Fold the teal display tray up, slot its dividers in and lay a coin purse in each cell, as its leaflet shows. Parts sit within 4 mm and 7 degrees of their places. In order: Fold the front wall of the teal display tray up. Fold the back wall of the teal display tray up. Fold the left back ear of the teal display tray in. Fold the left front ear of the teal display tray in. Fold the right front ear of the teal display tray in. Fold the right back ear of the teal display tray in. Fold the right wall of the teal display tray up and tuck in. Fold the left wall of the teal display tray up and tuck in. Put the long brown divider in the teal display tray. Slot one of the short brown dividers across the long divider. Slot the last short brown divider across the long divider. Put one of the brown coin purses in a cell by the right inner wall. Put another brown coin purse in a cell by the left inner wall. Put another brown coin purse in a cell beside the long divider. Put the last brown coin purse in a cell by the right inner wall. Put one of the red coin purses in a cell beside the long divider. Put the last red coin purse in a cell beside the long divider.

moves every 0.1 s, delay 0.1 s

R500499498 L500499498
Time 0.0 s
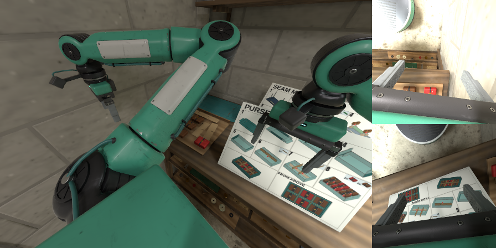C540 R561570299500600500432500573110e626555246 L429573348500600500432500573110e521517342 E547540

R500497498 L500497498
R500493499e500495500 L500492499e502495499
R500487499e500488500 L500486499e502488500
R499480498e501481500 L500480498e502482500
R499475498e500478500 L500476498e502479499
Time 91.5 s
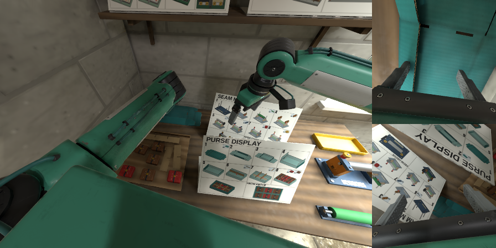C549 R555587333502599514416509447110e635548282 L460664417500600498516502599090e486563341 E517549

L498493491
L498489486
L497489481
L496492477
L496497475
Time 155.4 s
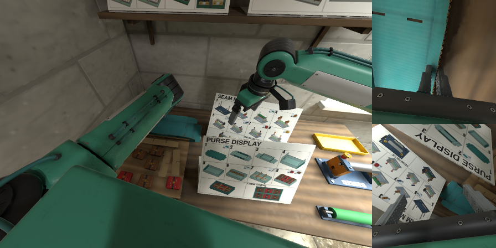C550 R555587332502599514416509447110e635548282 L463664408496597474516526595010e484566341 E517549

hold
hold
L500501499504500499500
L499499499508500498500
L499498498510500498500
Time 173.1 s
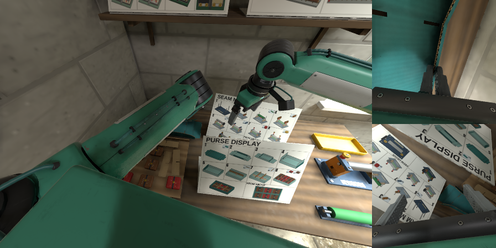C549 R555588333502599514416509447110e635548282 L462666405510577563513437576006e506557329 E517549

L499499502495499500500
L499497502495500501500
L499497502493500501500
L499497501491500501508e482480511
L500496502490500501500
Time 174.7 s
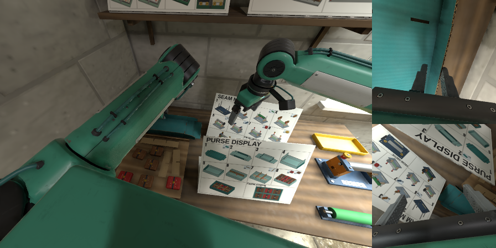C550 R555587332502599514416509447110e635548282 L463662408507591541515459590025e496543334 E517549

L500497503489500502500
L499498502489500502500
L500498502489500502500
L500498502489500501500
L500498503489500501500
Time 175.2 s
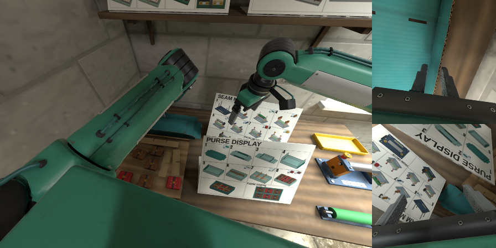C550 R555587332502599514416509447110e635548282 L463661409504598522516478596025e495546335 E517549

L500499503489500502500
L500499503489500502500
L500499503490500502500
L499498502494500501500
hold
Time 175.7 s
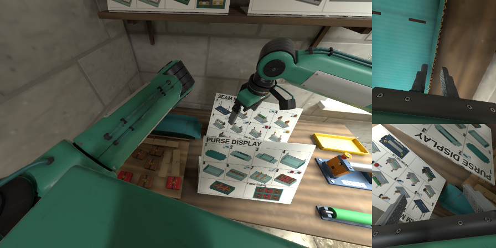C550 R555587332502599514416509447110e635548282 L463660412500600502516498599025e492554337 E517549

hold
hold
hold
L497488499
L494477500500499500500
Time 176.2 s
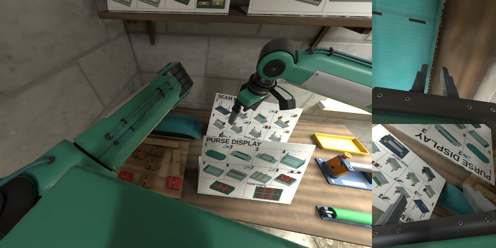C550 R555587332502599514416509447110e635548282 L463660412500600500516500599025e492555338 E517549

L492479501500493500500
L492491501500486501500
L491497502501482501500
L491498503501482501500
L490498503501482501500
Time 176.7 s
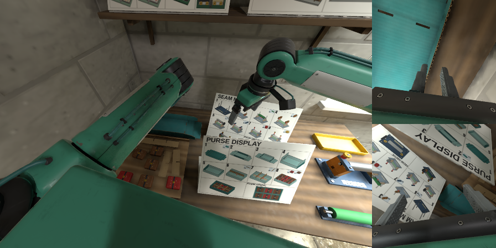C550 R555587332502599514416509447110e635548282 L460654413499600501499499600025e492552337 E517549

L490498502501482502500
L490497501501482502500
L492497501501482501500
L491497502501482501500e493504504
L490498503501482501500
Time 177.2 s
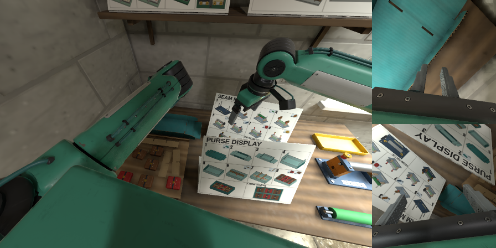C550 R555587332502599514416509447110e635548282 L455653414496600501467497594025e491554338 E517549

L489499503501482502500
L488500503502483502500
L487501504502483503500
L487501504503483503500
L487501504503483503500
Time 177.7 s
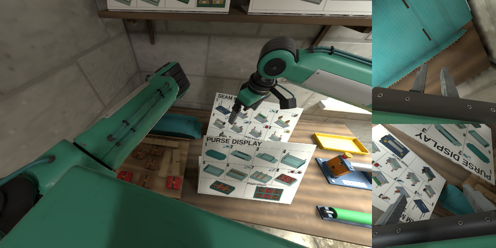C550 R555586332502599514416509447110e635547282 L449652417492600502438493578025e489556339 E517549

L487500504503483503500
L487501503502482503500
L487502503502482503500
L487501504503483503500
L487502504503483503500
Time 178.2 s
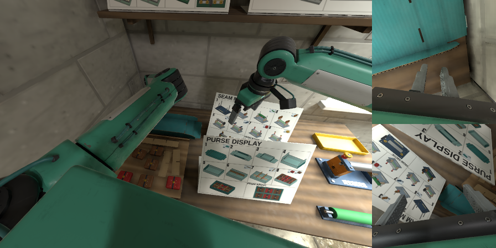C550 R555586332502599514416509447110e635547282 L443653419486599503417487554025e487561340 E517549

L488507503503483502500
L488511502504483502500
L489514501504483502500
L490515501504484502500
L493520500503490501500
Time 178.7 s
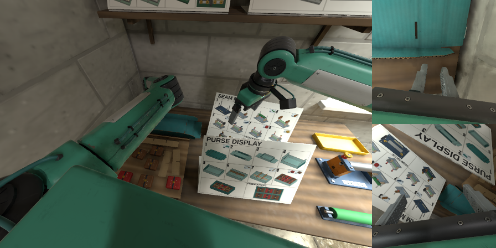C550 R555586332502599514416509447110e635547281 L436658421480598503405480525025e484568341 E517549

L496522500501496500500
L498515499
hold
hold
hold
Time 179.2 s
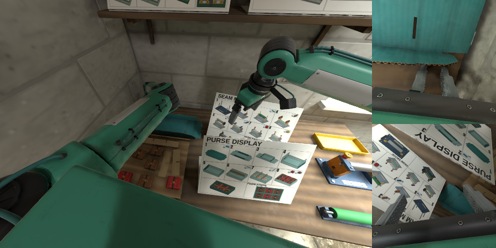C550 R555586332502599514416509447110e635547281 L434666422479598503403479516025e481574341 E517549

hold
L500499499
hold
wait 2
Re500483497
Re500467493
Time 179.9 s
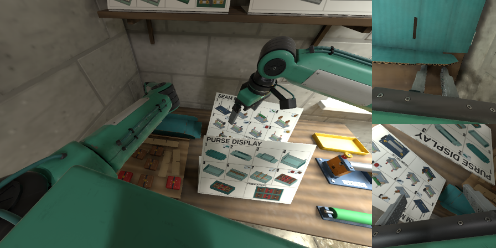C550 R555587332502599513416509447110e635547281 L434666422479598503404479516025e481574342 E517549

Re498459491 L500499498
Re496461490 L500499498
Re493461490
Re491461490
Re488461491
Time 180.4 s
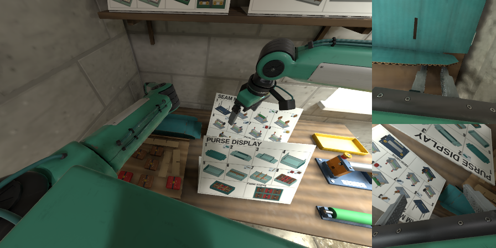C550 R555587332503599514416510447110e634528277 L435667422479598503404479516025e481574342 E517549

Re486462491
Re484463491
Re481464491
Re478465491
Re476467491
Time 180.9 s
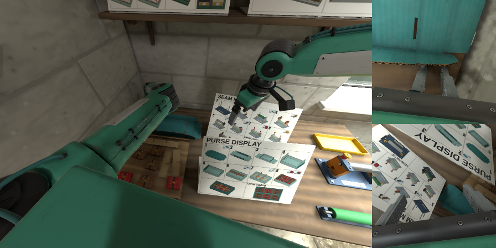C550 R555587332502599514416509447110e626507271 L435667422479598503404479516025e481575342 E517549

Re482477494
hold
hold
hold
R493509510500505501460
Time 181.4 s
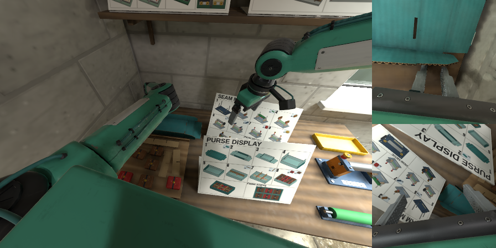C550 R555587332502599514416509447110e619497268 L435667422479598503404479516025e481574342 E517549

R484519521500510501460
R480524526500513501460e473509533
R479524527501513502460
R480523526501513502460
R480523525501513502461e473515529
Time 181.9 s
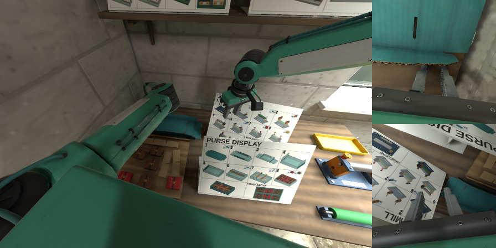C550 R547598344503599513407507464028e610500279 L435667422479598503404479516025e481575341 E517549

R480522525501513502500
R479522524501512502500
R477525520501512504500
R475527515502512506500
R475528512502512506500e488527521
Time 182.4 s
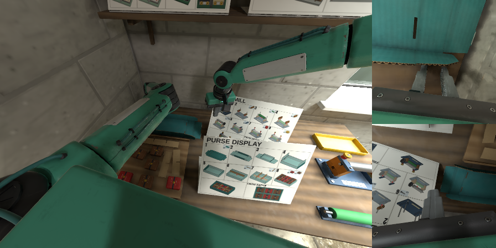C550 R536611356501599513401503486000e596509293 L435667421479598503403479516025e481574341 E517549

R474528511502512507500
R474529511502512507500
R475529512502512507500
R475529512503511506500
R476527511502510506500
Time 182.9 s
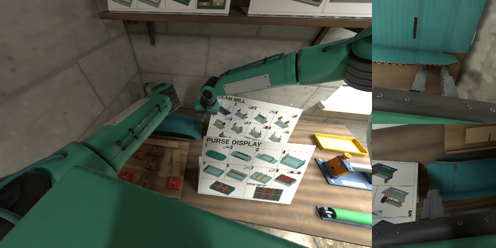C550 R522627363492598517401491508000e588522302 L435667421479598503404479516025e481575341 E517549

R485516506501507504500
R495505502501503502500
hold
hold
hold
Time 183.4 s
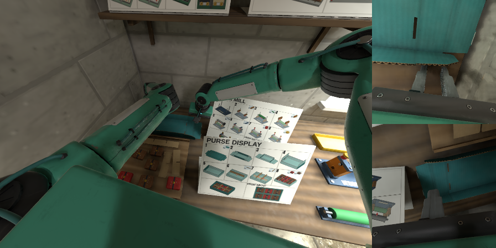C550 R517633366489598519402486516000e583528306 L435667421479598503404479516025e481575341 E517549

hold
R502499499
hold
R502499498
hold
hold
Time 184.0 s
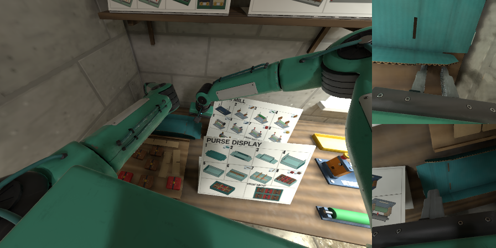C550 R517633366489598519402486516000e583528306 L435667421479598503404479516025e481575341 E517549

hold
R489510504501500502500 L500499496500500500474
R477522510501500504500 L500500494
R471529513501500506500e490546513
R473528514501500506500 L500499498
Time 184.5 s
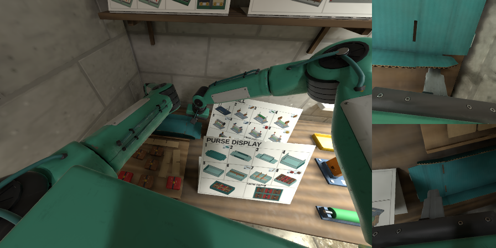C550 R511639369486597520403483516000e581533308 L435667420479598503403479516000e482574341 E517549

R474529513501500506500
R474528513502500505500e484543508
R477531510e485547506
R482533508501500502500e487549503
R486535507e485549501
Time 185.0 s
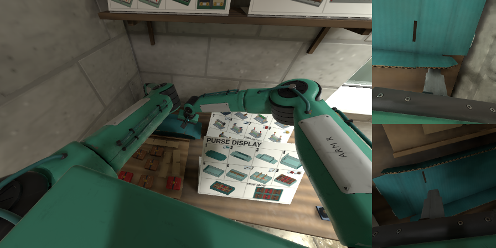C550 R498656376478595521404475516000e574556313 L435668420479598503403479516000e482575341 E517549

R487534506
R492522504
R497513500
R501507499
R502506499e499513498
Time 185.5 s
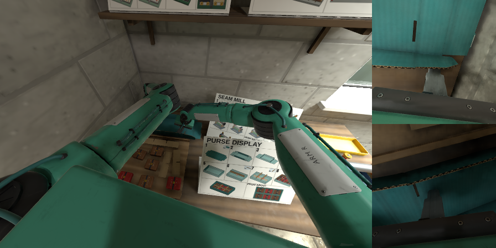C550 R493668379477595521405474515000e568572312 L435667420479598503403479516000e482574341 E517549

hold
R502503499
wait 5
L501498499
hold
hold
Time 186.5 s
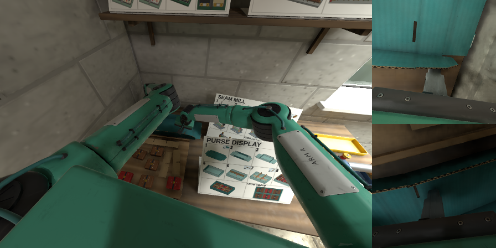C550 R493669379477595521405474515000e568574312 L435668421479598503403479516000e482575341 E517549

hold
L499499490500500499500
L497499482500500498500
L497499481500500497500
L497499483500500496500
L499499484499500496500
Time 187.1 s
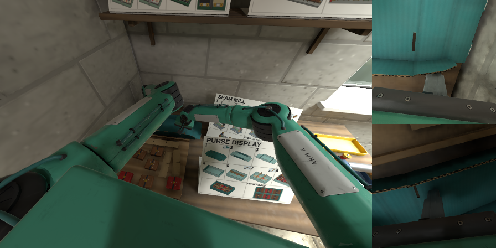C550 R493669379477595521405474515000e568574312 L434668415482598503403482516000e485572341 E517549

R502503499500500499500 L502498483499500496500e502490501
L507499482499500496500
L510499482499500496500
L515499484499500495500
L518501484498500495500
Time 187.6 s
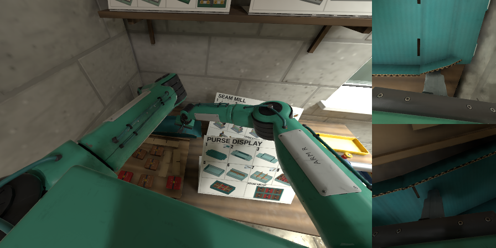C550 R494668379478595521404475515000e568573313 L434666408489599503402488516000e488564340 E517549

L521502486498500494500
L523503489498501494500
L522502492498500494500
L525503494498500494500
L525503497498500495500
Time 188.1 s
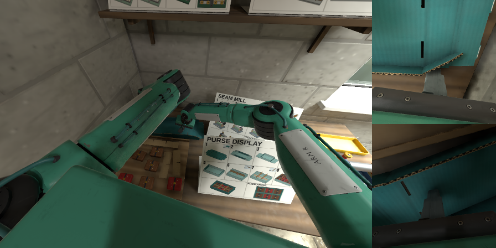C550 R495667380479596520404476516000e569573313 L440665404495600502401495516000e491561339 E517549

L525503500
L521502502
L520501503
L516501503
L513501503
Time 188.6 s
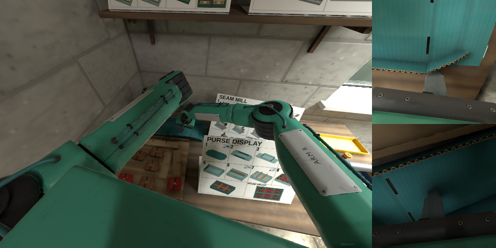C550 R495668380479596520404476516000e568573313 L448666405498600501401498516000e492562338 E517549

L507500502
L501499501
hold
hold
hold
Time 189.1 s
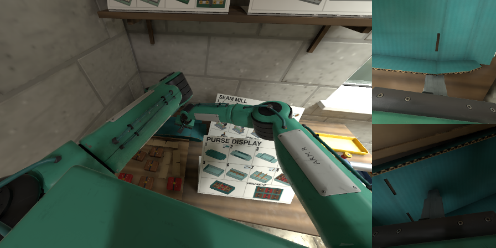C550 R494668380478595521404475515000e568573313 L451666406500600500401500516000e492562338 E517549

hold
hold
L499500500
hold
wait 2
R498491498500500501524 L498497506
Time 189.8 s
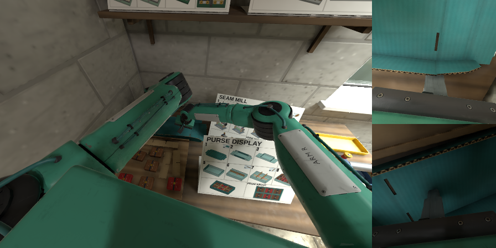C550 R494668380478595521404475515000e568573313 L450667407500600500401500516000e492563338 E517549

R498481497500499500500 L495496514500500501500
R499481496501494498500 L482497523501500506500
R499486494502487497500 L471498529502500511500
R499490493502484496500e500495500 L467500529503500513500
R498490493503484496500 L470500525503500513500
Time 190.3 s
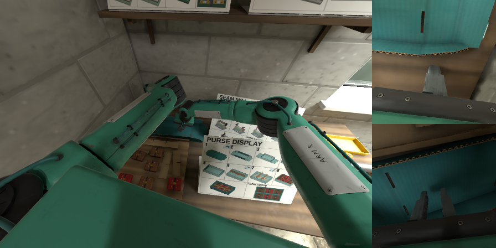C550 R493662378478596520403477506024e570569313 L444666416492600501402492516000e486568340 E517549

R498490492503484496500 L482499514502500509500
R499490492502484496500 L494498504
R500490493502484496500
R500491493502484496500 L501499498
R499491493502484495500e497495500
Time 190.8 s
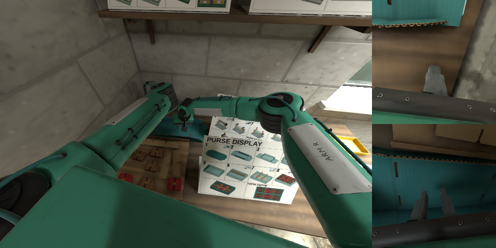C550 R492657375480596518404484476024e570565313 L435666423479598503403479516000e480574342 E517549

R498491493502484495500
R498494493502484496500
R499497492502483497500
R499498491502483497500
R499498491502483497500e499500500
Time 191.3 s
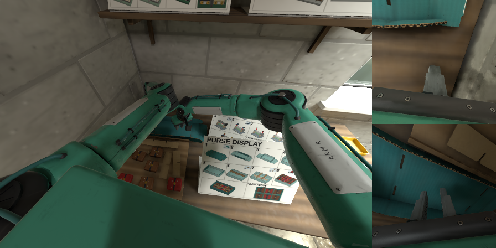C550 R491654372482597516415493448024e571563313 L435667423479598503403479515000e480575342 E517549

R499498491502484498500
R499498491502484498500
R499499491502483497500
R499499492502483497500
R499499491502484497500
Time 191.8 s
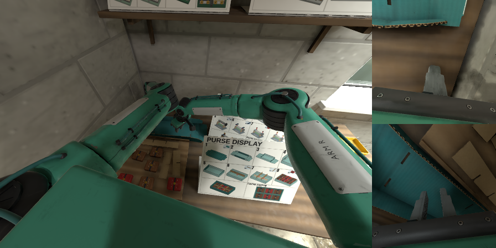C550 R490654368482597514434499425024e571562313 L435667423479598504403479516000e480574342 E517549

R499499491502484497500e498499500
R499498491502483497500
R499498491502483497500
R499499491501484497500
R499499492501484497500
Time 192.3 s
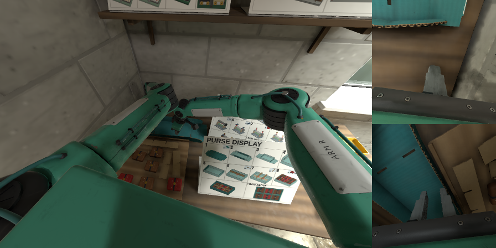C550 R489654364484598512460505408024e571562313 L435667423479598504403479516000e480575342 E517549

R499500492501486498500
R499502493501489499500
R500504494501490499500e498504500
R500504494501490499500
hold
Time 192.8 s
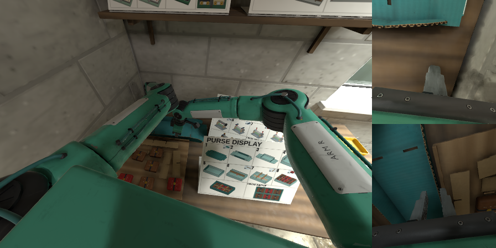C550 R488655361485598510484508402024e571563313 L435667423479598504403479516000e480575342 E517549

R500500497500498500500
R501499499
hold
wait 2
L501497498
hold
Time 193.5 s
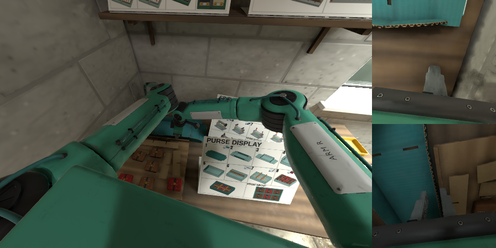C550 R488656360485598510489508401024e571564313 L435668423479598504403479516000e480575342 E517549

hold
hold
Re497496500
Re492488501
Re487481501 Le497506501
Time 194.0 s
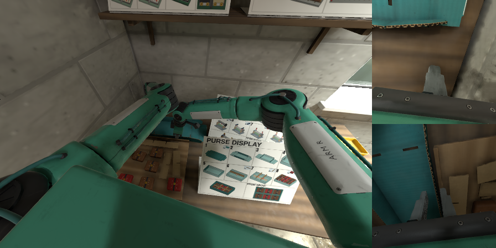C550 R488657360484598509489508401024e570563313 L435667423479598504403479516000e480575342 E517549

Re486481500 Le495502502
hold
hold
hold
hold
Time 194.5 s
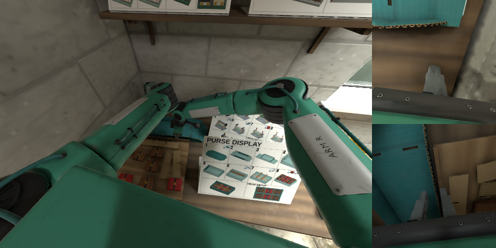C550 R488656360485598510489508401024e566555313 L435667423480598504403479515000e480574342 E517549

hold
R500504497501500505500e512514500
R500509497502501510500e523524499 Le497504500
R502512497502501512500
R501510498502500511500
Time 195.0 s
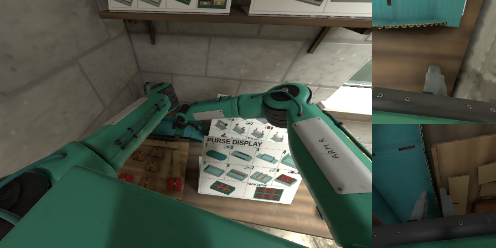C550 R488659359476596511488508401024e571559313 L435667423479598504403479516000e481574342 E517549

R501507498501500507500
R500502498
hold
hold
R500501498500500500476
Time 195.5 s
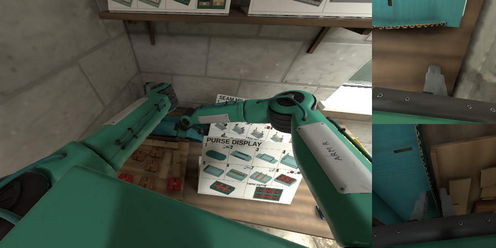C550 R488661360468594512487508401024e577564312 L435667423479598504403479516000e480574342 E517549

hold
hold
R501501500
hold
hold
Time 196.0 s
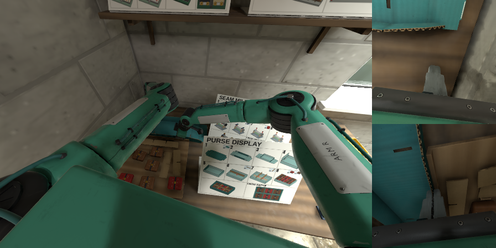C550 R488661359468594512487508401002e577564312 L435667423479598504403479516000e480574342 E517549

R499501506500502500500
R497501512499503501500
R493501514499503501500
R490501513
R488501512500502501500
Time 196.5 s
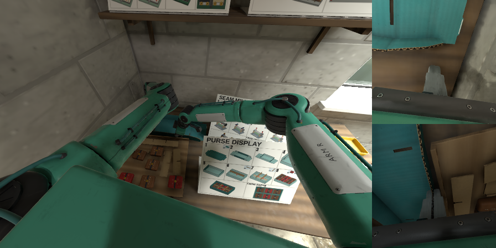C550 R486661364468594512484507402002e574566313 L435667423479598504403479516000e480574342 E517549

R489501510500502501500
R493501505
R497501501
hold
hold
